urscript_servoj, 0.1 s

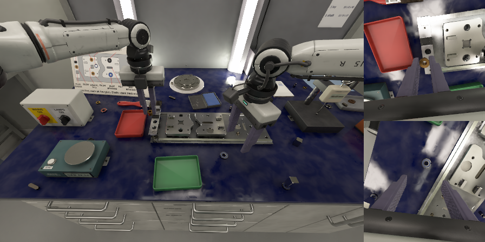R joints 110 40 -112 105 -77 78 -46, 448 -182 100, 0 -1 -100, 96 28 0, 76. L joints 103 16 -108 63 108 -83 43, 575 120 108, -1 0 -100, -1 -100 0, 21. Torso joints 374. Base. Head 0 46. Camera 151 -1 485, 70 0 -72, 0 -100 0
servoj([1.9251, 0.7002, -1.9572, 1.8336, -1.3506, 1.3632, -0.7976]) # right
rq_move(104) # right
servoj([1.7899, 0.2858, -1.8880, 1.0966, 1.8777, -1.4552, 0.7508]) # left
rq_move(213) # left
set_torso([0.374])
set_base([0.000, 0.000, 0.0000])
set_head([-0.0018, 0.7972])

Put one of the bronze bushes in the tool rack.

servoj([1.9245, 0.7001, -1.9571, 1.8336, -1.3505, 1.3623, -0.7975]) # right
servoj([1.7478, 0.2517, -1.8952, 1.0599, 1.8577, -1.4179, 0.7490]) # left
rq_move(224) # left
set_base([0.000, 0.000, 0.0002])
